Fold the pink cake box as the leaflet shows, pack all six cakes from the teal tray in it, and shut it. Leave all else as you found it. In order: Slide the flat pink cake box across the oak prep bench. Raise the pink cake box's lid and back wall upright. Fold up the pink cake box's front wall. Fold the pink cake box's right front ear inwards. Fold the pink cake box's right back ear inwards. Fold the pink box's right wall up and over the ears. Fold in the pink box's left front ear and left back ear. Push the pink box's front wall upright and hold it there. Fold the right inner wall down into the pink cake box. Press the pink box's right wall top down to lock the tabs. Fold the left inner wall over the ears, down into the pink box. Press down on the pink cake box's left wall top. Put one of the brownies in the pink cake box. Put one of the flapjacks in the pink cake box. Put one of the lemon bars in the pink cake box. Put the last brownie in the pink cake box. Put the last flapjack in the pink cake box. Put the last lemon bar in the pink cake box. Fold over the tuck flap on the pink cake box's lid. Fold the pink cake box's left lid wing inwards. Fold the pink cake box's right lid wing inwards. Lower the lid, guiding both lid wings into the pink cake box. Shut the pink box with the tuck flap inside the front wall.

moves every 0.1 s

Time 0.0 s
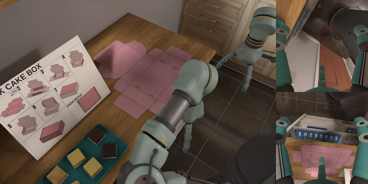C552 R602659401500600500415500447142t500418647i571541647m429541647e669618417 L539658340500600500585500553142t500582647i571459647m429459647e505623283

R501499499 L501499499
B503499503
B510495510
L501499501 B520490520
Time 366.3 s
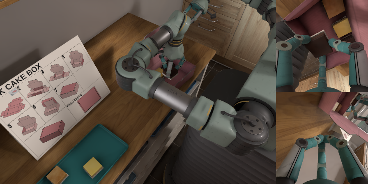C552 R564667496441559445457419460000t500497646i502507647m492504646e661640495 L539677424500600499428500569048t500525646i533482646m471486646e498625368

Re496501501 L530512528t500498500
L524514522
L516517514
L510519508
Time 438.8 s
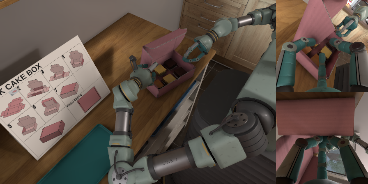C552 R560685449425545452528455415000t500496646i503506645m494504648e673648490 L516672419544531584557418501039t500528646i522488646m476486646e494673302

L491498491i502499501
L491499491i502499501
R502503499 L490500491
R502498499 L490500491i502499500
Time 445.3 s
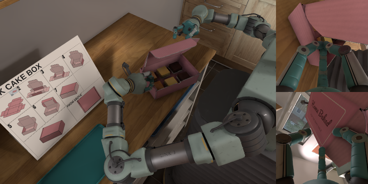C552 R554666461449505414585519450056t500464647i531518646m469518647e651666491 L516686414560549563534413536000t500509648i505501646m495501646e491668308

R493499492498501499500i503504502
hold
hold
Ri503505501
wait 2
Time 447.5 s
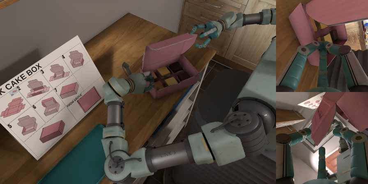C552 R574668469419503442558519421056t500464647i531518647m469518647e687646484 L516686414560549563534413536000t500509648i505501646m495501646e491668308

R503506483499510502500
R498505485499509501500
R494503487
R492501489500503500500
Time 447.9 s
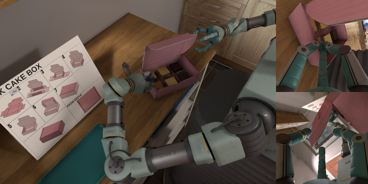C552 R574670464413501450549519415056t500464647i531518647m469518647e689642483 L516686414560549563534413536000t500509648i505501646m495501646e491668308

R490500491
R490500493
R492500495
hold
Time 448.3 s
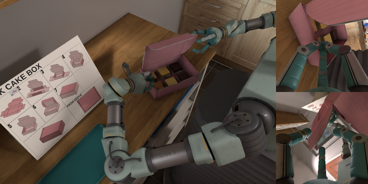C552 R571671462413501451548519415056t500464647i531518647m469518647e688646483 L516686414560549563534413536000t500509648i505501646m495501646e491668308

hold
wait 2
R498497499500501500500t500506500i496497500m505497500
R496496499499502500500
R494495499499503500500t500506500i496497500m505497500
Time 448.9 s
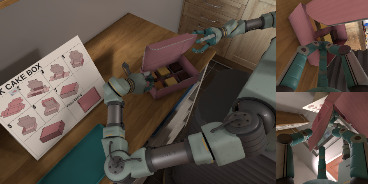C552 R570670462413501451548519414049t500468647i529516647m472516647e688647483 L516686414560549563534413536000t500509648i505501646m495501646e491668308

R494495499498503500500t500506500i495498500m505497500
Rt500506500i495498500m505497500
Rt500506500i495498500m505497500
R499498499500501500500t500506500i496497500m505497500
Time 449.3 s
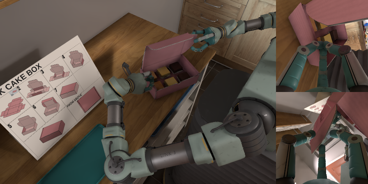C552 R569670462411500454546517413036t500475647i523514647m477513647e687648483 L516686414560549563534413536000t500509648i505501646m495501646e491668308

Rt500506500i496497500m505497500
Rt500506500i496497500m505497500
Rt500506500i495497500m505497500
Rt500506500i495497500m505497500
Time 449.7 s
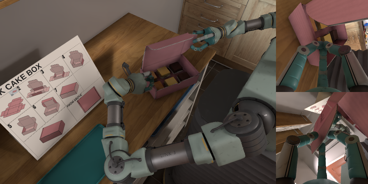C552 R568669462411500454545517412025t500482647i520511647m482510647e687648483 L516686414560549563534413536000t500509648i505501646m495501646e491668308

Rt500506500i495497500m505497500
Rt500506500i495497500m506497500
Rt500506500i495497500m506497500
Rt500506500i495497500m506497500
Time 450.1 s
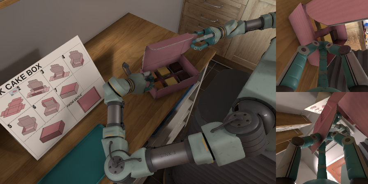C552 R568669462411500454545518412010t500489647i513508647m489507647e687648483 L516686414560549563534413536000t500509648i505501646m495501646e491668308

Rt500500499i495497499m506496499
Ri494497499m501499499
Ri494496499
Rt500501499
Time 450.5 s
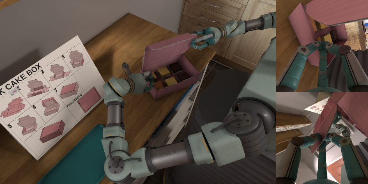C552 R568669462411500454545518412005t500488647i508506647m492506647e687648483 L516686414560549563534413536000t500509648i505501646m495501646e491668308

Ri495496500
R498499502498499499500t500504498i496497497m505497497
R495499505497499498500t500509496i490494493m511493494
R493499508495498497500t500514493i485490488m516490490
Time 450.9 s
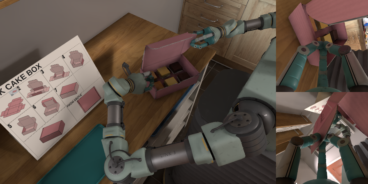C552 R568669463411500454546516413002t500489647i506505647m493505646e687649483 L516686414560549563534413536000t500509648i505501646m495501646e491668308

R492500510495498497500m516491490
R492500510496498498500m515491490
R491501510497497499500
R490500509498497499500
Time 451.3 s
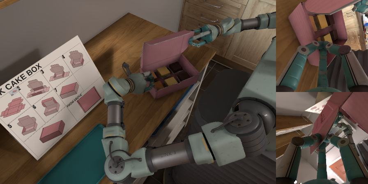C552 R566669466412500452548511413000t500490646i505505646m494504645e684652484 L516686414560550563534413536000t500509648i505501646m495501646e491668308

R488500508499496499500
R488499508499496499500
R488499508499496499500
R489499508499496499500
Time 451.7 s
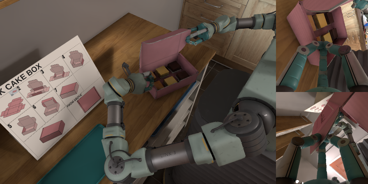C552 R562669469415499448552509415000t500490646i505505646m494504645e680655486 L516686414559550563534413536000t500509648i505501646m495501646e491668308

R489499507
R488499506499497499500
R488499506499496499500
R488499506500496500500
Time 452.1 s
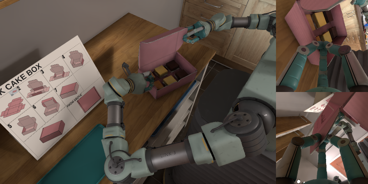C552 R559669472417500444555507417000t500490646i505505646m494504645e675658487 L516686414559550564534413536000t500509648i505501646m495501646e491668308

R488499506500496500500
R489499506500496500500
R489499507500496500500
R488499507500496500500
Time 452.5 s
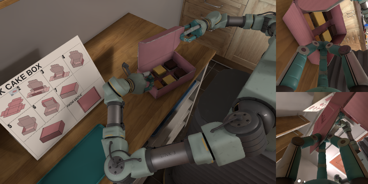C552 R555669474420500441559507420000t500490646i505505646m494504645e670661488 L516686414559550563534413536000t500509648i505501646m495501646e491668308

R487499507500496500500
R487499506500496500500
R487499506501496500500
R487498505501496500500
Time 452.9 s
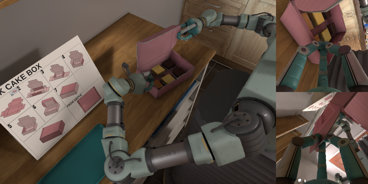C552 R552669476422499437562507422000t500490646i505505646m494504645e663663490 L516686414559550563534413536000t500509648i505501646m495501646e491668308

R488498505500496500500
R491498503500497500500
hold
hold
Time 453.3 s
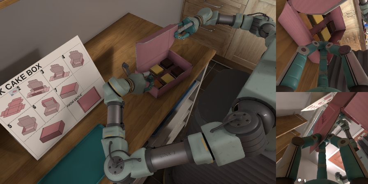C552 R549669478425500434566507425000t500490646i505505646m494504645e658664491 L516686414559550563534413536000t500509648i505501646m495501646e491668308

hold
hold
R501498497501501501500
R502498495
R504499493502502502500t500513493
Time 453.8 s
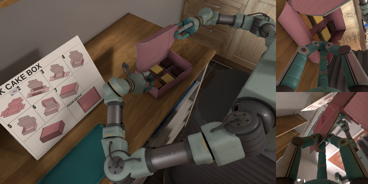C552 R549669477424500435565508425000t500490646i505505646m494504645e659664490 L516686414559550563534413536000t500509648i505501646m495501646e491668308

R505499492502503502500
R506499491
R506499491502503502500
R506498492
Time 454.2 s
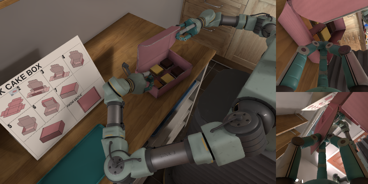C552 R551669475422499437563511423000t500490646i505504646m494504645e663664490 L516686414559550563534413536000t500509648i505501646m495501646e491668308

R505498492502503502500
R505499492503503502500
R506499491504504504500
R506500491504504505500
